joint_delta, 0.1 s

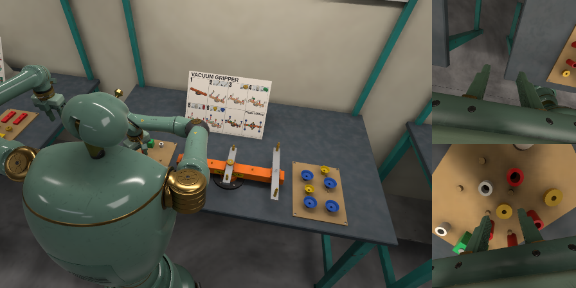R joints 87 -2 -97 84 -130 99 -2, 411 83 55, 0 0 -100, -86 52 0, 45. L joints 130 79 -110 115 142 -122 77, 391 402 242, 0 0 -100, -1 -100 0, 45. Torso joints 335. Base. Camera -360 -377 1019, 69 10 -72, 17 -99 3

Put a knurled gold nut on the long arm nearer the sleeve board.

R480497489487490481505500 B500500500
